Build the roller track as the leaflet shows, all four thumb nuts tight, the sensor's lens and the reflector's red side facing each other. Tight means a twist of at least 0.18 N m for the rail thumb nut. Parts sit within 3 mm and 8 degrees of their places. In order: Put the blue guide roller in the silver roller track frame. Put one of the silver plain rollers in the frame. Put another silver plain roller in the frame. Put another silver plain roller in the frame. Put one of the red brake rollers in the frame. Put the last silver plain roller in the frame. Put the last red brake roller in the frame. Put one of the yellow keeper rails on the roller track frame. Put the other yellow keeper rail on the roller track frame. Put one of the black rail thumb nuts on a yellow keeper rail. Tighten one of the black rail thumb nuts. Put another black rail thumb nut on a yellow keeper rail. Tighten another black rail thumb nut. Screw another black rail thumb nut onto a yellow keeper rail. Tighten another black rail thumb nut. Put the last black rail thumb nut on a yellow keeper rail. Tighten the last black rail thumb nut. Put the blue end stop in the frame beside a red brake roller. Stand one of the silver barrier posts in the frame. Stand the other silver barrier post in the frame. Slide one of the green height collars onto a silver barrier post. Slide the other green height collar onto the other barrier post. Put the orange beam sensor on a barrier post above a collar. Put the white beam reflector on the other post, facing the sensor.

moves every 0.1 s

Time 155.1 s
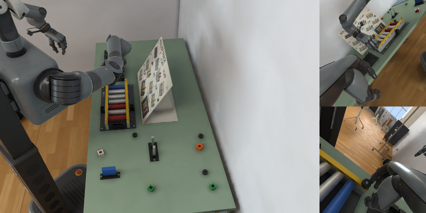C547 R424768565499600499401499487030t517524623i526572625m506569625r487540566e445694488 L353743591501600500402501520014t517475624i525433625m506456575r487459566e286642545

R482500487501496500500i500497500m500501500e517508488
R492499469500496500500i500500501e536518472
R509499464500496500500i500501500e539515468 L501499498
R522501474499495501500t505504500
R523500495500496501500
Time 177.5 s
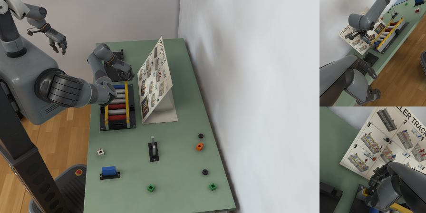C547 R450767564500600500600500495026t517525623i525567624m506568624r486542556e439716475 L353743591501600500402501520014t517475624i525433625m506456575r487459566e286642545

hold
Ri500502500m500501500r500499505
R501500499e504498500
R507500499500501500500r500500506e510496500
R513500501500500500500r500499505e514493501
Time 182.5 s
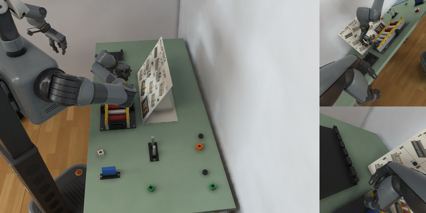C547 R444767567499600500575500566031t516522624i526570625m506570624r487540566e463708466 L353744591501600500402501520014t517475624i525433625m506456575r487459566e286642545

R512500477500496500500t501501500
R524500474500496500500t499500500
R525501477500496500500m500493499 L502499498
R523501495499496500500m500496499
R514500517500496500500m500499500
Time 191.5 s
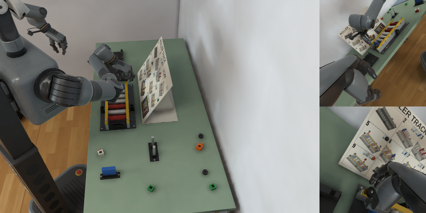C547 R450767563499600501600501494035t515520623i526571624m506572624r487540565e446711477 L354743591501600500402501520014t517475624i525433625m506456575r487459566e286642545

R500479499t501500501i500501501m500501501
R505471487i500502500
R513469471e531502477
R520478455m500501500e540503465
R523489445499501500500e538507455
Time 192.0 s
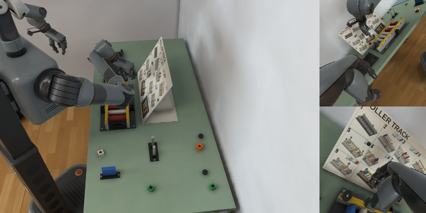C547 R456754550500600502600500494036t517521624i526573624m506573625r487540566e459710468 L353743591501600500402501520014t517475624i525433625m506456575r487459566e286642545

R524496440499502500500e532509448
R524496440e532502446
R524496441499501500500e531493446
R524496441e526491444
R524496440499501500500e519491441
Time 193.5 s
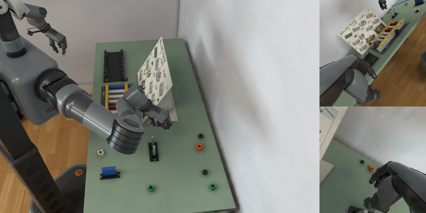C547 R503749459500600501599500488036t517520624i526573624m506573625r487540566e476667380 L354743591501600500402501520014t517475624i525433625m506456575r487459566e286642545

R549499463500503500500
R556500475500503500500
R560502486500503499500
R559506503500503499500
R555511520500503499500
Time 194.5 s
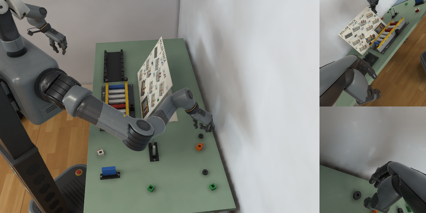C547 R554765471499600500598501478036t517520624i526573624m506573625r487540566e483690399 L353743591501600500402501520014t517475624i525433625m506456575r487459566e286642545

R505538511
R499530503
R498519500 L500499499
R498509500
hold
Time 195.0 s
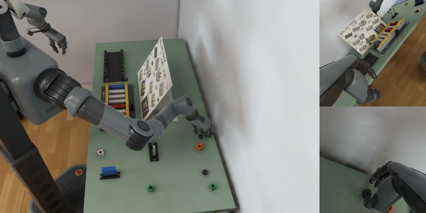C547 R554776472500600500598500478036t517520624i526573624m506573625r487540566e481698405 L354743591501600500402501520014t517475624i525433625m506456575r487459566e286642545

R499500503
hold
R500500501
R500505500
R499511500
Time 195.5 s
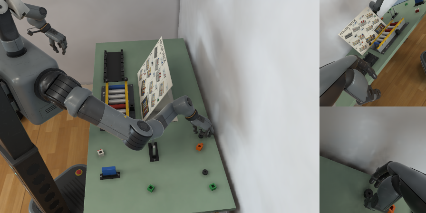C547 R554778472500600500598500478036t517520624i526573624m506573625r487540566e481699406 L354743591501600500402501520014t517475624i525433625m506456575r487459566e286642545

R499512500
R499510500
R500505500
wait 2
Rt500504500i500499501m500497500
Rt500509500i499493500m500492500
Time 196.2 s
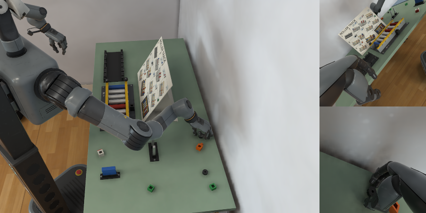C547 R554781472500600500598500478035t517521624i526573625m506573625r487540566e480701407 L354743591501600500402501520014t517475624i525433625m506456575r487459566e286642545

Rt500512500i499488500m500488500
Rt500505499i500497499m500497499
Rt500500499i500499500m500499500
Ri500496500m500500499
Rt500508498i500495499m500494498r500500499
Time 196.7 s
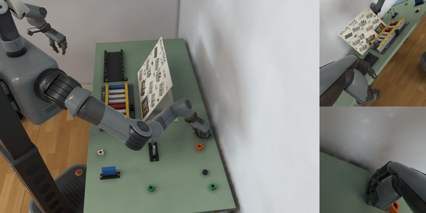C547 R554781472500600500598500478022t517528623i525567625m506567625r487540566e480701407 L354743591501600500402501520014t517475624i525433625m506456575r487459566e286642545

Rt501516496i499491498m500491497r500500497
Rt502519495m500490497
Rt502514497m500492498r500500497
Rr500500497
hold
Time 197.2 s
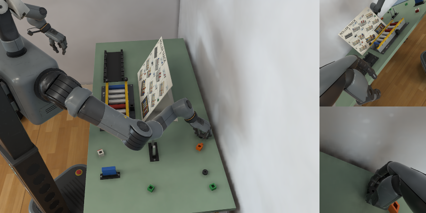C547 R554781472500600500598500478017t517530623i525563624m506565625r487540563e480701407 L354743591501600500402501520014t517475624i525433625m506456575r487459566e286642545

Rr500500497
R500499500
R499491499t501514496r500500497
R496482498500497500500
R481481495500485500500e501478470
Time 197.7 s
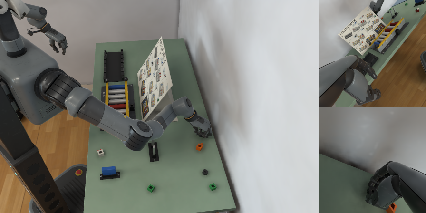C547 R554779472500600500598500479017t517530623i525563624m506565625r487540559e481699405 L354743591501600500402501520014t517475624i525433625m506456575r487459566e286642545

R462485492500471500500r500501498e497468455
R450488491500464501500t501516496m500491497e493462453
R446488493501462501500t502518494i499492497m500490496e492458460
R443488498501462501500t502519493r500502499
R441489503500462501500
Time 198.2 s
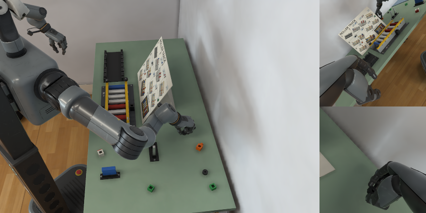C547 R528770469501600501591499541017t517531623i525563624m506565625r487542557e478679383 L354743591501600500402501520014t517475624i525433625m506456575r487459566e286642545

R439489507500463501500t502519494
R439490510500464501500t502518494m500489495
R439490512500465501500
R439490514500466502500
R439490517500468502500
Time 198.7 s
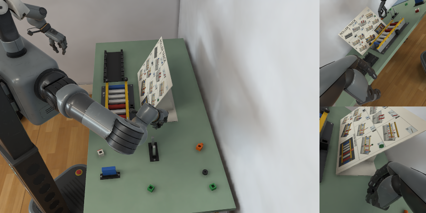C547 R495764475500600500546500589017t517531623i525563624m506565625r486543556e476666379 L354743591501600500402501520014t517475624i525433625m506456575r487459566e286642545

R440491520500470501500
R442491521500472501500
R444491521500473501500
R452493519500476501500
R461496515500481500500
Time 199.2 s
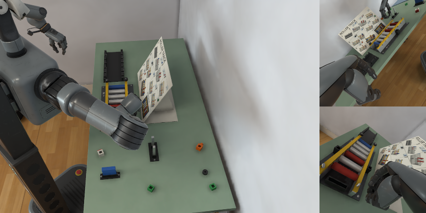C547 R465760485500600500497500600017t517531623i525563624m506565625r486543556e479668384 L354743591501600500402501520014t517475624i525433625m506456575r487459566e286642545

R477502509500489500500e506510511
R491508503t501513496i500494499m500492497 L500500500
R499507500i500495499
hold
R500500500
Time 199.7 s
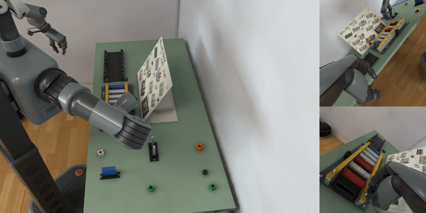C547 R459762488500600500487500599017t517530623i525564625m506565625r486543556e481672387 L354743591501600500402501520014t517475624i525433625m506456575r487459566e286642545

hold
hold
R500502499
R500503498
R499505499
R499507500
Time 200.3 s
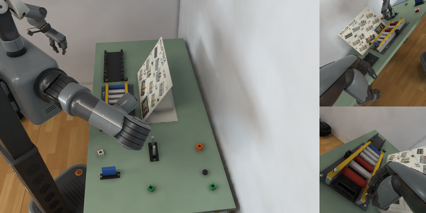C547 R458763487500600500487500599017t517530623i525564625m506565625r486543556e481673387 L354743591501600500402501520014t517475624i525433625m506456575r487459566e286642545

R500506500
hold
hold
hold
R500502500t501515496i500493498m500491497
R500505500t501518495i499492498m500490496
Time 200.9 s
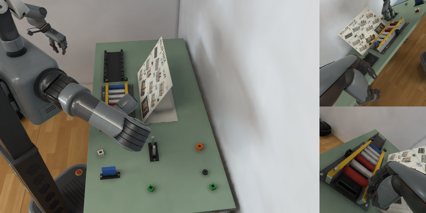C547 R459765487500600500487500599017t517530623i525564625m506565625r486543556e480674387 L354743591501600500402501520014t517475624i525433625m506456575r487459566e286642545

R500505500m500489496
R500504500500503501500
R499503500500520500500
R499502501500538500500t502520494
R499502501500550500500t503521493e475552488
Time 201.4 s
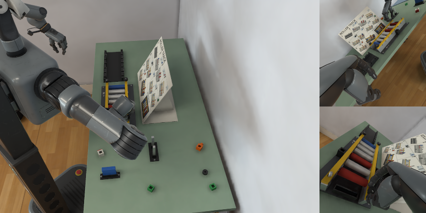C547 R458766488499600500516500599017t515530623i525562624m506564625r486543556e476684383 L354743591501600500402501520014t517475624i525433625m506456575r487459566e286642545

R500501502500556500500t504522492i499492497m500489495
R501501502500558499500t504521493
R501501502500559499500i500493497e463571525
R501501502500559499500
R501501502499559500500
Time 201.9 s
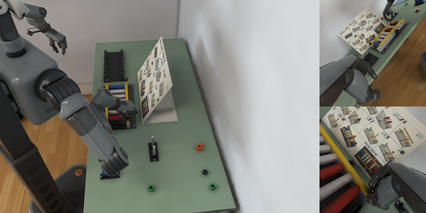C547 R460766488500600502594500534017t516530623i525562624m506564624r486543556e458718391 L353743591501600500402501520014t517475624i525433625m506456575r487459566e286642545

R500501501499544500500t501511497i500496499m500495498e468539539
R499501501499520499500t500499500i500500501m500500501
Ri500501500m500501500
Rt501498500i500501500
Rt501498500i500502499m500501499
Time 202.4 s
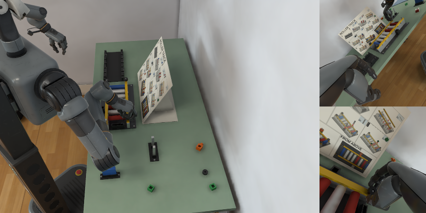C547 R460766488501600501600500494020t516528623i525564624m506567625r486543556e450728401 L354743591501600500402501520014t517475624i525433625m506456575r487459566e286642545

Rt500496500i500503500m500502500
Rt500495500i500505500m500504500r500498504
Rm500504500r500499505
Rt501498500m500504500r500500506
Rm500501500r500499506
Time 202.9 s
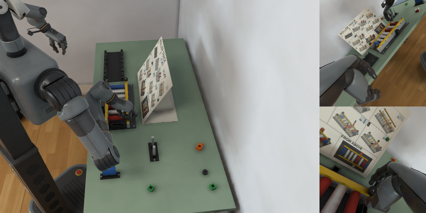C547 R459767489500600501600500495030t516523623i526569624m506571624r487542561e450728401 L354743591501600500402501520014t517475624i525433625m506456575r487459566e286642545

R505499500m500499500r500499505
R512499499m500498500
R512500504500499500500r500499502
R507501512500497500500t500502500
R495500516500496500500
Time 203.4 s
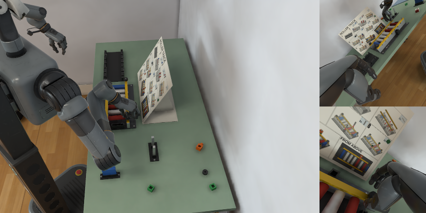C547 R463767491500600501600500497034t516520624i526570624m506570624r487540566e451728402 L353743591501600500402501520014t517475624i525433625m506456575r487459566e286642545

R480500513500495500500t501506499
R478500499500495500500t500502500
R488499482500495500500
R498500470500496500500t500499500e505484466
R502501465500496501500m500493498e506479462
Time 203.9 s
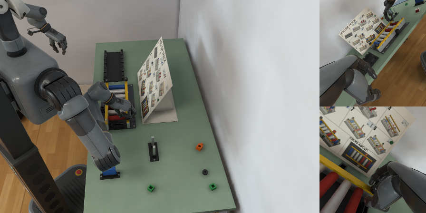C547 R457766490501600501600499505033t517524624i526570624m506578626r487540566e451726398 L353744592501600499402501520014t517475624i525433625m506456575r487459566e286642545

R510501475500496501500i500498500m500491498e508481471
R520501493500496500500i499493499m500497499
R518500516500495500500i500497500m500500501
R506500536500495500500i500499500
R489500534500495500500
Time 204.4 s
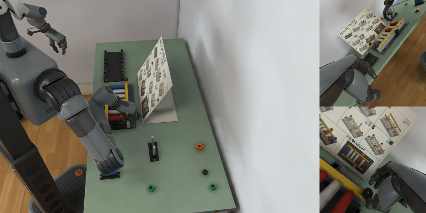C547 R463767488500600501599500515036t512517624i526570625m506570625r487540566e455723396 L354743591501600500402501520014t517475624i525433625m506456575r487459566e286642545

R477500520500496500500t505507500e498510521
R479500498500496500500
R492499479500495500500t500501500
R503500469500495500500m500500499
R508501466500496500500m500493498
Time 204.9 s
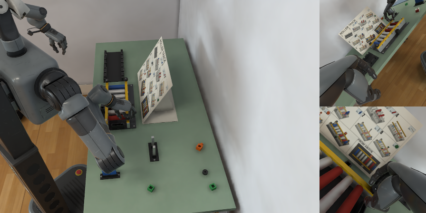C547 R457766489500600501597499523033t517524624i526570625m506577627r487540566e456721393 L353744591501600499402501520014t517475624i525433625m506456575r487459566e286642545

R514501477500496500500m500492497
R521501497500496501500i499493499m500498499 L500499499
R515500519500496500500e512500514 L500500500
R500500536499495500500i500499500m500501501 L500501502
R484500532500495500500i500501500
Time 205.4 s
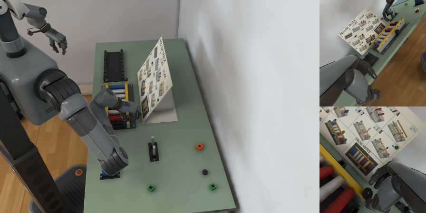C547 R463767489500600501595500532035t512517624i526569624m506569624r487540566e460718393 L354743591501600500402501520014t517475624i525433625m506456575r487459566e286642545

R473499516501495500500t505507500
R479500494500496500500
R496500478500496500500
R509500470500495500500e508473468
R513502467500495501500e510466466 L501499498
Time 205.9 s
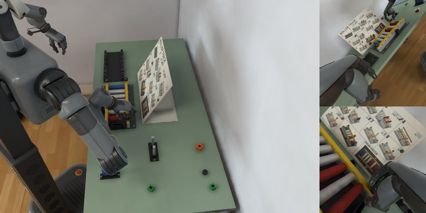C547 R457766487500600501591499541033t517524624i526572625m506575626r487540566e460715389 L353743591501600499402501520014t517475624i525433625m506456575r487459566e286642545

R517501480500496501500m500493498e510472478 L501499498
R521500501500496500500i499493499m500498499 L500499499
R512499522500496500500
R494500535499495500500i500499500m500501500 L499501502
R478500528500495500500
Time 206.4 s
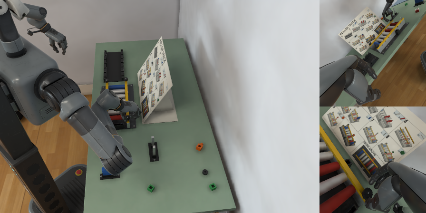C547 R462767489499600501588500548035t512517624i526569624m506569624r487540566e464712390 L354743591501600500402501520014t517475624i525433625m506456575r487459566e286642545

R471499511501496499500e495513512
R481500491500496500500
R500500478500495500500
R514501472500495500500 L501499498
R519502470500496501500m500494499
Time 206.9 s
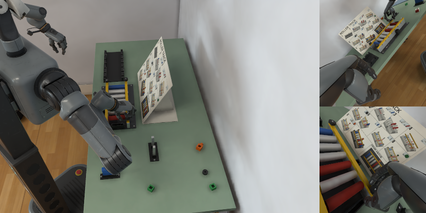C547 R457766487500600502583499556033t517524624i526572625m506575625r487540566e464708386 L353743591501600499402501520014t517475624i525433625m506456575r487459566e285642545

R520501484500496501500i500498500m500493499 L501499499
R520501505499496500500i499494499m500498500
R508500523499495500500e509508518 L500500500
R488499533500495500500m500501500e504523528
R474500524500495500500e497523522 L499501501
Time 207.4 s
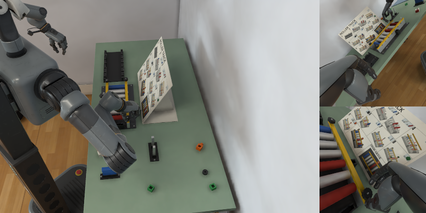C547 R462767490499600500578500563035t512517624i526569624m506569625r487540566e468706388 L354743591501600500402501520014t517475624i525433625m506456575r487459566e286642545

R469499506501496500500i500501500e493514507
R482500487500496500500
R503500478501495500500
R518500476500495500500
R524501474499496500500
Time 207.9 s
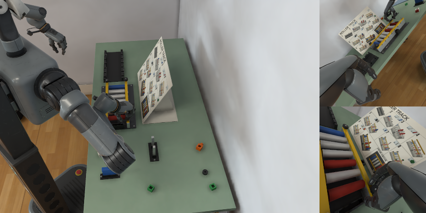C547 R457766486500600501571499570033t517524624i526572625m506575626r487540566e468702383 L353743591501600500402501520014t517475624i525433625m506456575r487459566e285642545

R523501487500496500500i500498500m500493498 L502499499
R520501508500496500500i499493500m500498500
R504500524500496500500e508511519
R482500531500495500500i500499500m500501500
R470500519500495500500 L499501501
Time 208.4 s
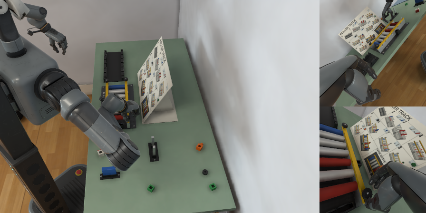C547 R463767489500600501566499575032t514521624i526569625m506569625r487540566e471700386 L354743591501600500402501520014t517475624i525433625m506456575r487459566e286642545

R468498501501495500500i500501500
R485499484500496500500
R507500479500496500500
R522501479500495500500
R529502479499496500500m500494499
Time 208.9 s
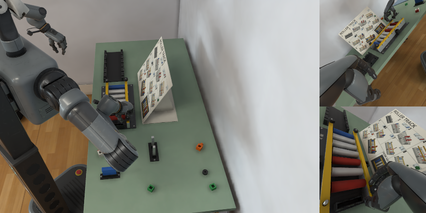C547 R456766487500600502558499581033t517524624i526570625m506577626r487540566e470695382 L353743591501600500402501520014t517475624i525433625m506456575r487459566e285642545

R525501492499496500500m500493499
R518501511500496501500i499494499m500498500e510494510 L501499499
R500500524500496500500e508514518
R478500526500496500500m500501500e501528520
R467499513500495500500e496523510 L499501501
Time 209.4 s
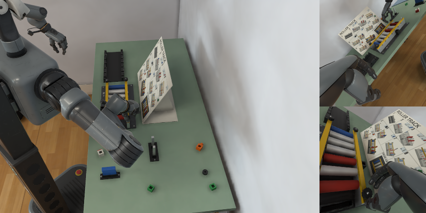C547 R463767489500600500552500586032t514521624i526570625m506569624r487540566e474695386 L354743591501600500402501520014t517475624i525433625m506456575r487459566e286642545

R468498495501495500500e494507497
R473499488501496502500t504507499e494498491 L498500500
R476499494501496503500t501503499i499486498 L496500500
Rt500501500i498478498
Rt499499500i498473497 L493501500
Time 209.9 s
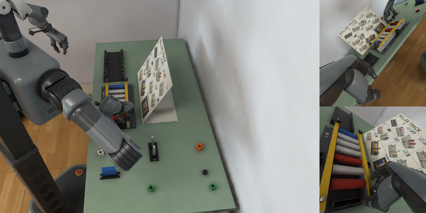C547 R457767488503600501551498586038t517525623i527588626m506571624r487540566e471696384 L355743591500600500402500520014t517475624i525433625m506456575r487459566e286642545

Ri497470495m500499500
Ri497467494 L496500500
Ri497465493
R480498498i497462492 L496500500
R489498493500491504500i497460490
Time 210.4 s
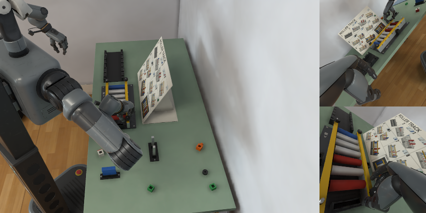C547 R457767489503600501551498586038t517524623i527586626m506570624r487540566e472697384 L354743591500600500402500520014t517475624i525433625m506456575r487459566e286642545

R501498487500489504500i496458489 L496499499
R511499482500490503500i496457487
R526500483499493501500i499490496 L499499498
R531501495499495499500i499491497m500496499 L504498498
R528502508499497498500i499490497m500496499 L508497497
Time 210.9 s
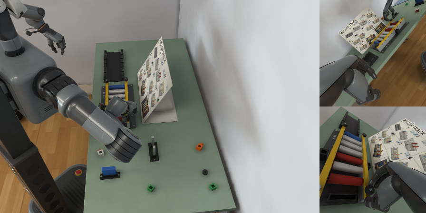C547 R462766487500600501538499592027t517524623i525564623m506571625r487540566e475685382 L352744592501600499402501519014t517475624i525433625m506456575r487459566e285642545

R496502514500496501500i499490497m500499500 L508497496501501501500
R469500515500495500500i500502501 L500499499
R462498504500494499500i501512504e497513504 L493502502
R470497489500494500500t504504500i501513503 L492502502499499499500
R498500482500495500500i501511503 L495500500
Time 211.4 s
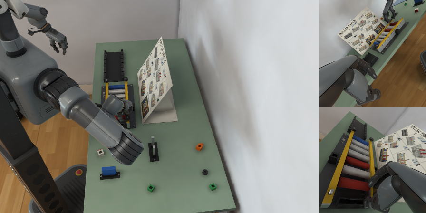C547 R453767489500600501531499595027t516523623i525564624m506570625r487540566e474690384 L354744592501600499402501521014t517475624i525433625m506456575r487459566e286642546

R520501485500495500500
R533501489500496500500 L503499498
R535502491499497500500 L503500500
R523501505499496500500m500495498 L501500500
R507500520500496500500i499494499m500499500 L501499499
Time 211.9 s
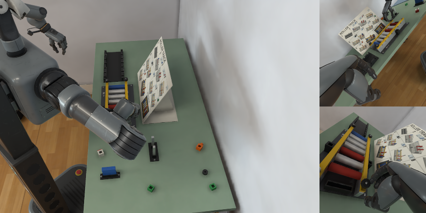C547 R464767484500600500523500597031t517524623i526573625m506570625r487540566e477679383 L353743591501600499402501520014t517475624i525433625m506456575r487459566e286642545

R485500521500496500500
R467500512500496500500i500500499
R465499496500495500500i500501500 L499500500
R465499482501494503500
R495498501500500499500t503503500i500498500m500501500 B500500500
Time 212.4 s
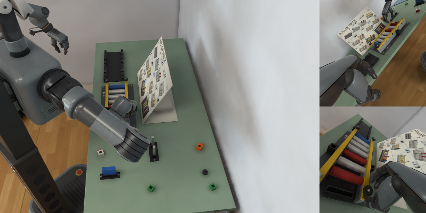C547 R462767487504600500518499598035t517523624i527580626m506570625r487540566e477684384 L357743591500600499402500521014t517475624i525433625m506456575r487459566e286642546

R494497507t501500500i499490499
Rt500499500i499491499
R498499499i500498500
Rt500502500
R504501499t500501500 L505499500
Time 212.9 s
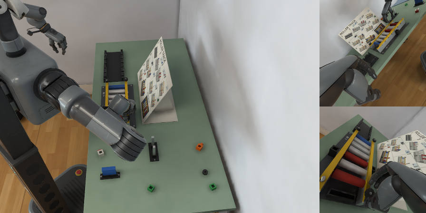C547 R460766489504600500518499598032t517521624i526570625m506571625r487540566e477685385 L354743591501600499402501520014t517475624i525433625m506456575r487459566e286642545

R500501497500494502500t500503500
R498501494500485504500
R500502495500480504500
R502501498500480503500t500502500i500498500m500498500 L500500500
R502500500500486501500t500505500i499494500m500494500
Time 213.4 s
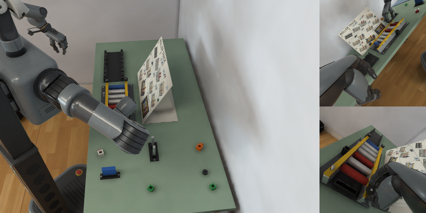C547 R460767487500600500492500600029t517524624i526570625m506570625r487540566e480676387 L354743591501600499402501521014t517475624i525433625m506456575r487459566e286642546

Rt500505500
R499500499500499500500t500505500i499494500m500494500
Ri500498500m500498500
Rt501508498i499494498m500496498r500500499
Rt502517494i499488496m500493496r500500497
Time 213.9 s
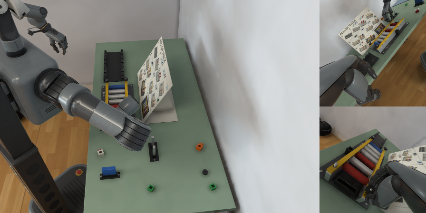C547 R460767487500600501487499599019t517529624i525567626m506563625r487540566e481675388 L354743591501600499402501521014t517475624i525433625m506456575r487459566e286642546

R499501500499514500500t502521492i499486495m500491495
R499501501499534500500t502519493m500492497r500500497
R499501501500547500500t504523492i499485496m500492497r500500497e479544486
R500500501501554499500t506525491i499485496m500491497
R501500502501558499500r500500497e472564506
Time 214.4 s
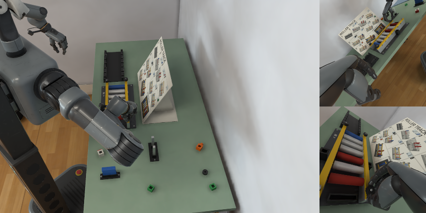C547 R460767487499600501547500588015t514530623i525564625m506561623r487540562e473692383 L354743591501600499402501521014t517475624i525433625m506456575r487459566e286642546

R502500502500559499500t507524492i499487496m500492497r500500497
R502500503499559499500t507522493i499488497m500494498
R503500503500560499500t507520494i499490497m500497499r500501498e460564541
R503500503500550499500t507518495i499492498m500498500r500501498
R502500503499528499500t508516496i499494498m500499500
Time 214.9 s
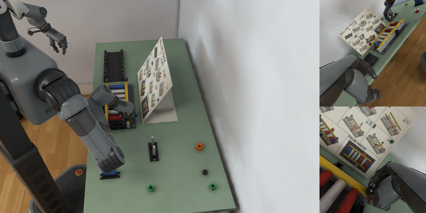C547 R460767487499600502600501503016t513528623i525563625m506560624r487541558e454724397 L354743591501600500402501521014t517475624i525433625m506456575r487459566e286642546

Rt509514497i500495499m500499500r500501499
R503500501t509513497i500496499
Rt508512497m500499499r500502499
Rt504508498i500498499r500501500
Rt500502500i500499500m500499500r500499500
